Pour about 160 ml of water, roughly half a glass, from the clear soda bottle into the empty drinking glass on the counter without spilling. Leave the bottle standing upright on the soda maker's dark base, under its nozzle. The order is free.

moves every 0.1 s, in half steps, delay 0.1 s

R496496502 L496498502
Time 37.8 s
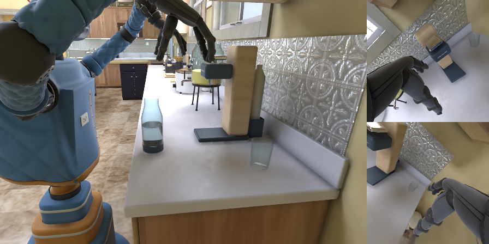C519 R498500388500600500599500513096t517487622i529606624m506607625r482607621e433498336 L484501494500600500401500487096t517513622i529394623m506393625r482393621e425481557

R496490502e514506505 L496492502e514510497
R494474502e529510512 L494476500e532520494
R494460502e537506517 L494460500e539518487
R496452500e538496523 L496452500e535508483
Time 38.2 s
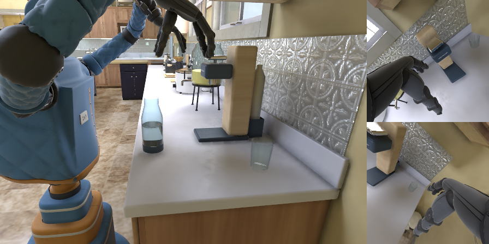C519 R497495388500600500599500513096t517487622i529606624m506607625r482607621e438499338 L483497494500600500401500487096t517513622i529394623m506393625r482393621e430483556

R498454500e532492524 L498454502e531504480
R498462502e530494524 L500464502e529506480
R500478504e530506526 L500480502e527520482
Re524514520 Le521524484
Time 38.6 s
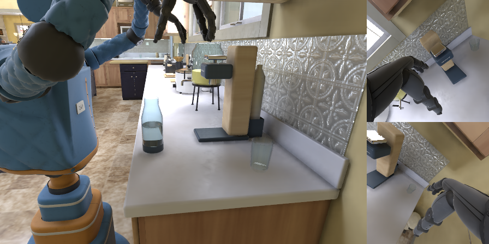C519 R497488388500600501599500513096t517487622i529606623m506607625r482607621e443497342 L483489494500600500401500487096t517513622i529394623m506393625r482393621e434484553

R500500502 L500500502
hold
hold
hold
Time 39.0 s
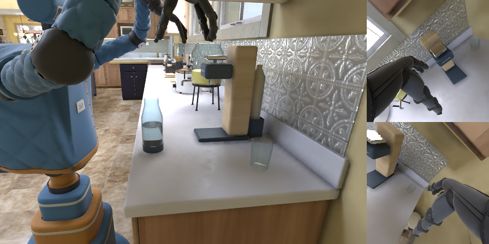C519 R498488388500600500599500513096t517487622i529606623m506607625r482607621e446499344 L484489495500600500401500487096t517513622i529394623m506393625r482393621e437487551

hold
R498502504500498500500
R500510506502494502500
R501518510502492506500
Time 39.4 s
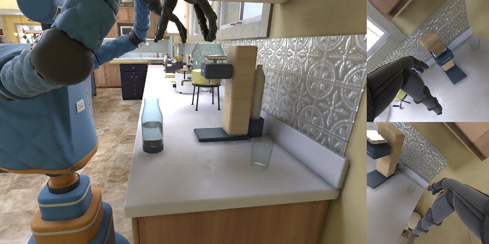C519 R498489388499600501599501515096t517487622i529606623m506607625r482607621e446500344 L484489495500600500401500487096t517513622i529394623m506393625r482393621e437486551

R503528516505488508500
R503538520507484510500
R502546522509482511500
R502554526513480513500
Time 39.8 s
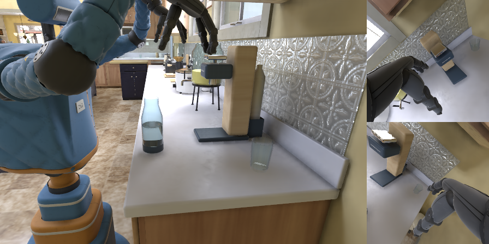C519 R499496391493600504597506524096t517487622i529606623m506607625r482607621e446504344 L484489495500600500401500487096t517513622i529394623m506393625r482393621e437486551

R500560528515476513500
R496564530517476515500
R492568533519476517500
R488570533523474518500
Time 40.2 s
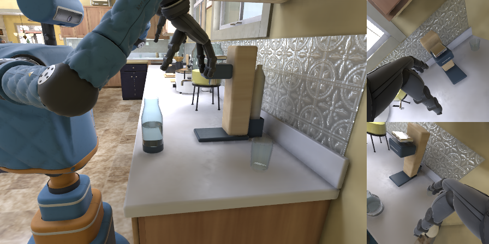C519 R499510398480597514590513542096t517487622i529606623m506607625r482607621e447513342 L484489495500600500401500487096t517513622i529394623m506393625r482393621e437486551

R484572533527476518500
R480570533529478520500
R476568532531480520500
R474564528535482520500
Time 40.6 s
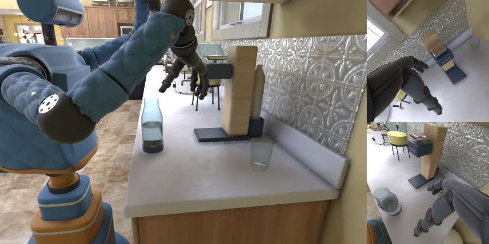C519 R495526406463588528578514561096t517487622i529606623m506607625r482607621e445525341 L484489495500600500401500487096t517513622i529394623m506393625r482393621e437486551

R472560526537486519500e473556488
R473556522537490519500e469552488
R473552520539494519500e467552488
R475546516539500519500
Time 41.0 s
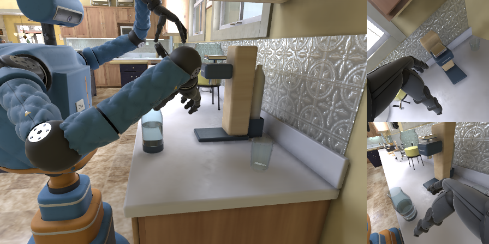C519 R489539412447571546570506571096t517487622i529606623m506607625r482607621e439538338 L484489495500600500401500487096t517513622i529394623m506393625r482393621e437486551

R477542510537504519500
R480538505535506520500
R482536501533510520500e461534491
R486534497531512518500e459528487
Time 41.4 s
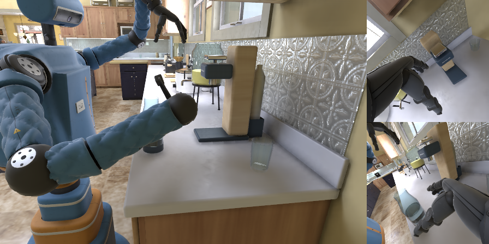C519 R485548414440546565572496569096t517487622i529606623m506607625r482607621e430549335 L484489494500600500401500487096t517513622i529394623m506393625r482393621e437486551

R489532493527516518500e459526489
R493532490525516518500e461526493
R495530488523518516500e463520493
R495530486519518517500e465518492
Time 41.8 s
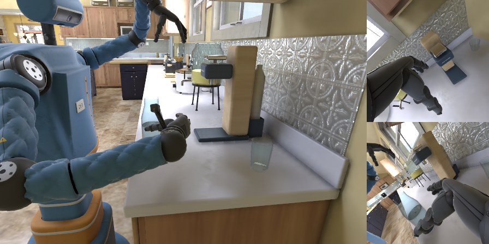C519 R483555412444523580581493558096t517487622i529606623m506607625r482607621e420554332 L484489494500600500401500487096t517513622i529394623m506393625r482393621e437486551

R495528486515518515500e467514492
R497526486513516513500e472510494
R499522486511514511500e476508496
R499520486509514509500e480508497
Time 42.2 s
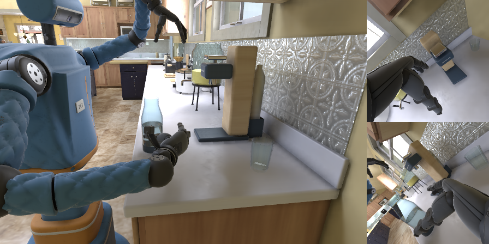C519 R484561409454507588588496546096t517487622i529606623m506607625r482607621e412557330 L484489494500600500401500487096t517513622i529394623m506393625r482393621e437486551

R497518490507512510500e484506497
R497512492505508508500
R498506494502506504500
R496502498
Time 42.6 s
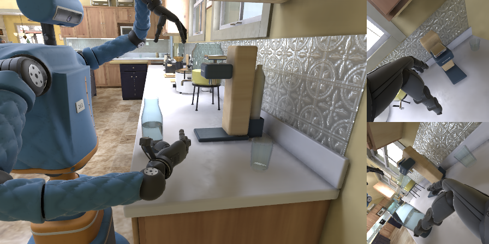C519 R484565406461501592592500539096t517487622i529606623m506607625r482607621e408558329 L484489494500600500401500487096t517513622i529394623m506393625r482393621e437486551

R496500500
R498498502500500500500
hold
hold
hold
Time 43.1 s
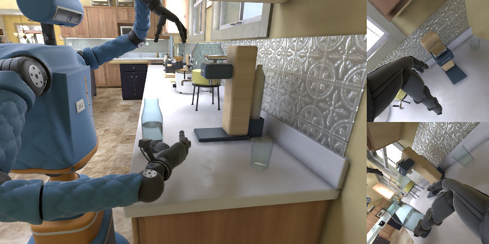C519 R484565406462500592592500538096t517487622i529606623m506607625r482607621e407558329 L484489494500600500401500487096t517513622i529394623m506393625r482393621e437486551

hold
R496496502
R494494502
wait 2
R493498519500498500500
R489500537500494500500e505526520
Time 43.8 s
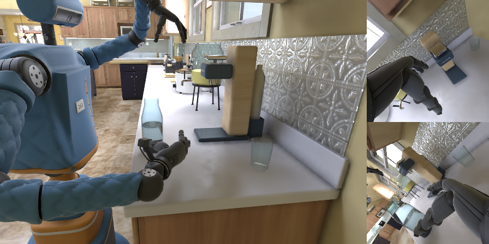C519 R484565406462500592592500538096t517487622i529606623m506607625r482607621e407558329 L484489494500600500401500487096t517513622i529394623m506393625r482393621e437486551

R482500557500490500500e508544531
R475502572500488500500e512540533
R472502584500488500500
R468504588500490500500
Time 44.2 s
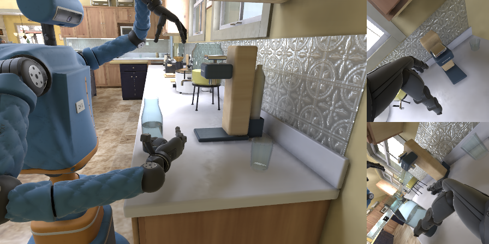C519 R480566418456500590590500544096t517487622i529606623m506607625r482607621e408565334 L484489495500600500401500487096t517513622i529394623m506393625r482393621e437487551

R464506583500494500500
R459506573
R462506563
R468504552
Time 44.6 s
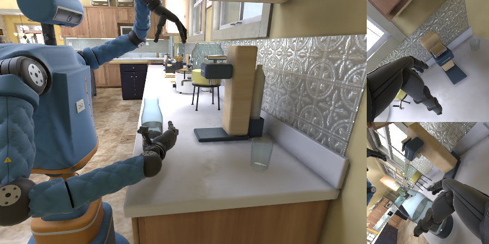C519 R471568437451499587587500549096t517487622i529606623m506607625r482607621e410571340 L484489495500600500401500487096t517513622i529394623m506393625r482393621e437486551

R475502542
R480502529
R489500517
hold
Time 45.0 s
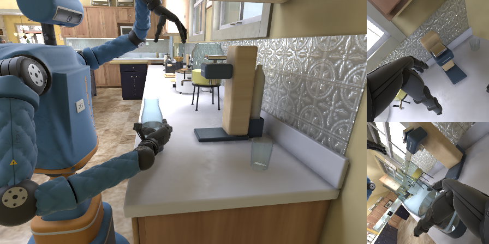C519 R467569445451499587587500549096t517487622i529606623m506607625r482607621e410573342 L484489495500600500401500487096t517513622i529394623m506393625r482393621e437486551

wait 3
Rt500502501m500497500r500497500
Rt500504501m500495500r500495500
Rm500495500
Rt500503501m500495500r500495500
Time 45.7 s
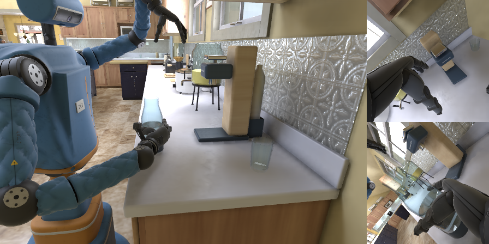C519 R467569446451499587587500549096t517490623i529606623m506604625r482603621e410573342 L484489495500600500401500487096t517513622i529394623m506393625r482393621e437486551

Rt500507501m500495500r500495500
Rt500507501m500495500r500495500
Rm500495500r500495500
Rt500498500m500495500r500495500
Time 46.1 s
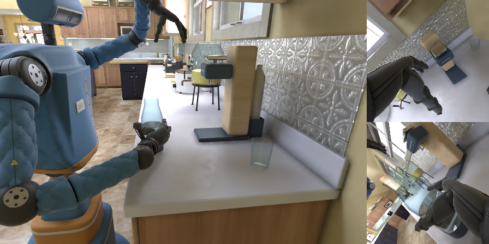C519 R467569446451499587587500549089t517497624i529607623m506597625r483597621e410573342 L484489495500600500401500487096t517513622i529394623m506393625r482393621e437486551

Rm500495500r500495500
Rm500495500r500495500
Rm500495500r500495500
Rm500495500r500495500
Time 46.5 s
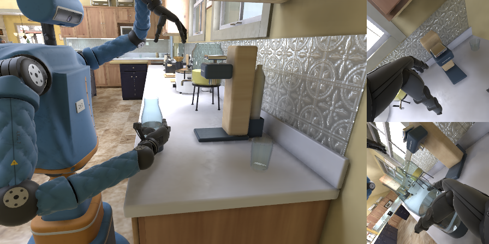C519 R467569445451499587587500549090t517493624i529607623m506591625r484591621e410573342 L484489495500600500401500487096t517513622i529394623m506393625r482393621e437486551

Rm500495500r500495500
Rm500495500r500501500
Rm500499500r500501500
Rt500517503i499491503m500496500r500503500
Rt501535503i499481505m500491499
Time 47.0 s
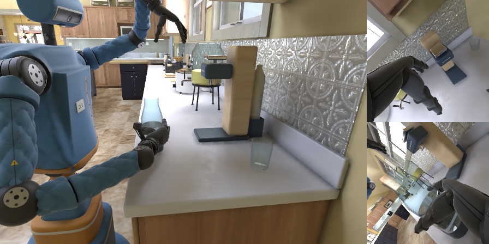C519 R467569446451499587587500549087t517494624i529605624m506588625r484590621e410573342 L484489495500600500401500487096t517513622i529394623m506393625r482393621e437486551

Rt502549499i498474505m500486498r500499500
R496496502i498476504r500495500
R498484502t502545496i498475504m500484497r500493500
R500468500i498476503m500483497r500493500e515480487
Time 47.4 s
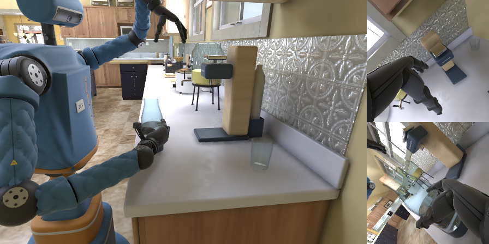C519 R467569446451499587587501549076t516502625i528600625m506587625r484590621e410573342 L484489495500600500401500487096t517513622i529394623m506393625r482393621e437486551

R509446491498504498500t504541496i499477503e523466478
R523436480494508500500
R545450463490514503500
R564470447488520503500t506538497i499480503m500483497r500495500
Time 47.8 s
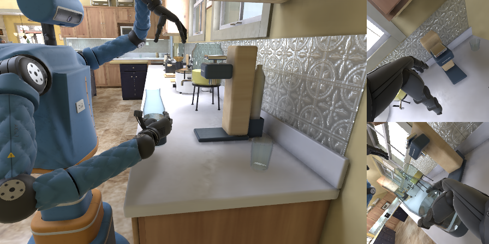C519 R471558443455502589589503545071t514504624i528598626m506586625r484590621e414566337 L484489495500600500401500487096t517513622i529394623m506393625r482393621e437486551

R576482440486524503500
R578486438484524503500
R578490438484526501500
R578492438484526501500t506539497i499477503r500497500
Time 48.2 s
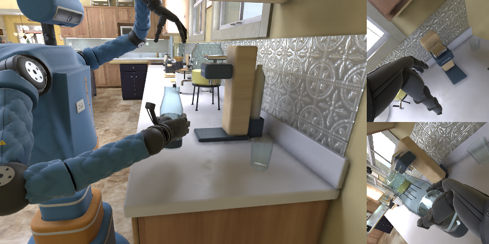C519 R489556429471511595596509528073t515504624i528600625m506586625r484589621e416556331 L484489494500600500401500487096t517513622i529394623m506393625r482393621e437486551

R576492440482526501500
R574490441480526499500
R568492445478528500500i499480503e521450488
R563494451476530500500e521448490
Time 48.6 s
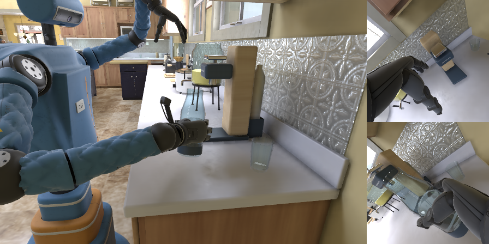C519 R507556416490523597599512507072t516504624i528598626m506586625r484589621e420548328 L484489494500600500401500487096t517513622i529394623m506393625r482393621e437486551

R555494456476530498500e518456493
R549494458476528498500e516466497
R543494463474526498500
R542492467474526496500
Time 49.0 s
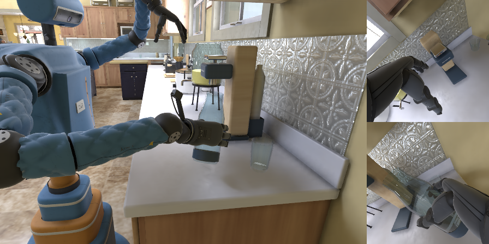C519 R520557406510540591598511484073t516504624i528600625m506586625r484589621e423538326 L484489494500600500401500487096t517513622i529394623m506393625r482393621e437487551

R540494469472526494500
R538496473472526494500
R534496473472526494500
R532496476473524492500
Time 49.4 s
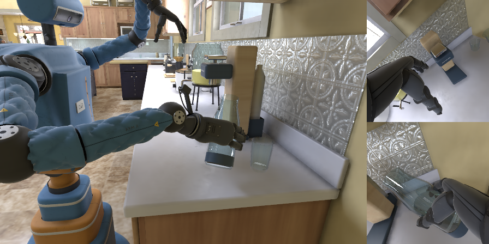C519 R530558398529556578593502464073t517504624i528600625m506586625r484589621e426536328 L484489494500600500401500487096t517513622i529394623m506393625r482393621e437486551

R530494478473522492500
R528496478471520492500i499479503r499497501
R527494480473518492500
R523496482475518492500i499479503r499496500
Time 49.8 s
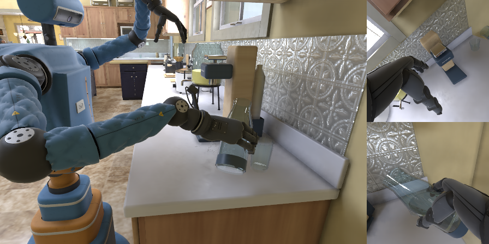C519 R538558392544567559586488450072t517504625i528599626m506586625r484589621e430539331 L484489494500600500401500487096t517513622i529394623m506393625r482393621e437486551

R521494482475516492500i499481503r500493500
R519494483477514492500i500481503r500494500
R519496485477512492500i500481503r499497500
R519498485477512492500i500480503r499499500
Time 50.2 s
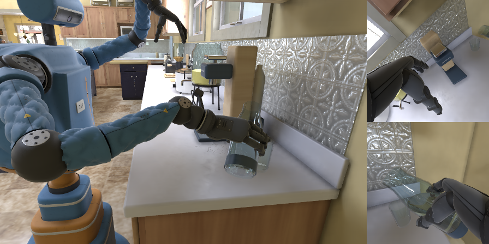C519 R544559387554573542578474444073t518504625i528600626m506586625r484588621e434541335 L484489494500600500401500487096t517513622i529394623m506393625r482393621e437486551

R517494487479512491500i500480503r499499500
R515494487481510493500i500480503r499497500
R515494489481508493500t503539497i500481503r499495500e517500517
R513494489483508493500i500481503r499495500e515500515
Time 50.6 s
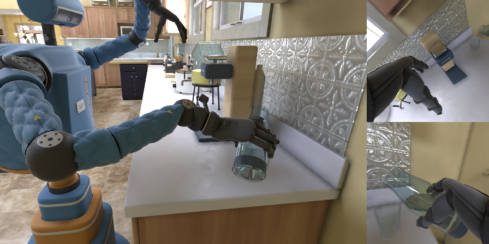C519 R549559383562574527572461443072t518504625i528599626m506586625r484589621e437543339 L484489494500600500401500487096t517513622i529394623m506393625r482393621e437486551

R509494491486506495500i500481503r499497500e515502515
R508496493488506497500t502539497i500481503r499498500e511504513
Ri500481503r499498500
R498492500i500481503r499497500
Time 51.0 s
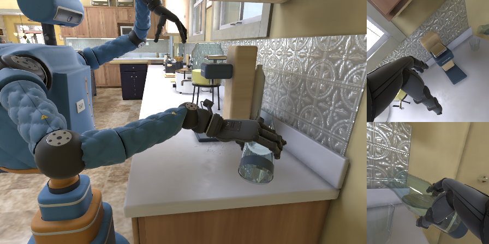C519 R552560381565574517567453443073t518504625i528599626m506586625r484589621e439544341 L484489494500600500401500487096t517513622i529394623m506393625r482393621e437486551

R496492500498500500500i500481503r499496500
Ri500481503r499496500
Ri500482503r499496500
R494494502494500502500i500482503r499496500
R494494502490498503500i500482503r499496500
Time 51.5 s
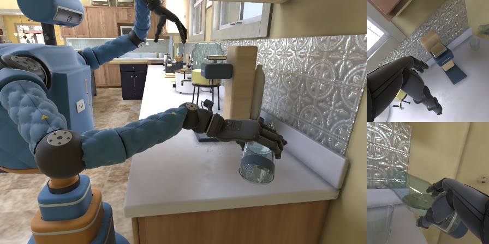C519 R552559381566574516567452443072t517504625i528599626m506586625r484589621e439544341 L484489494500600500401500487096t517513622i529394623m506393625r482393621e437486551

R496496502488498505500i501482503r499496500
R496496500484498505500i501482503r499497500
R494496502484498505500i501482503r499497500
R494496502484498505500t502543493i498474502r500494500
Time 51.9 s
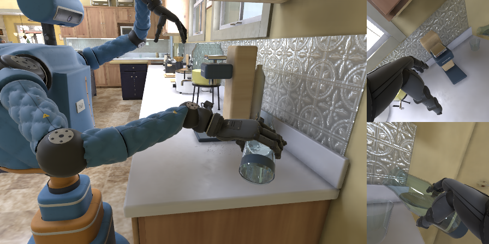C519 R552560380563577511569450448073t517504625i528599626m506586625r484589621e440543341 L484489494500600500401500487096t517513622i529394623m506393625r482393621e437486551

R494496502486498505500
R496494500486500505500
R496492502488500505500t503542492i498476500m500482496
R496492502490500505500t503542492i498475500m500481496
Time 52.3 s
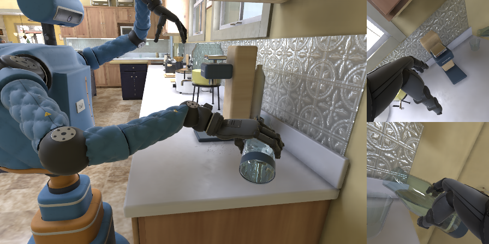C519 R551561380561580503572447454068t517507624i528596626m506586625r484589621e441542342 L484489494500600500401500487096t517513622i529394623m506393625r482393621e437486551

R496494502490500505500
R496492502492500503500t503543491i498475499m500478496
R496492502494500502500
R496492502494500502500
